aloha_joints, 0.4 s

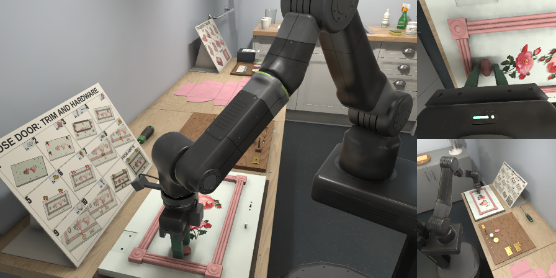R joints -71 56 71 -1 53 51, 314 535 21, 1 -1 -100, 35 -94 1, 33. Torso joints 501. Base. Camera -24 922 545, 51 -73 -46, -82 -57 0
[-1.241, 0.973, 1.238, -0.012, 0.933, 0.890, 0.30, 0.501, 0.000, 0.000, 0.000]

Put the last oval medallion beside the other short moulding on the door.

[-1.191, 0.869, 1.344, -0.012, 0.930, 0.840, 0.34, 0.501, 0.000, 0.000, 0.000]
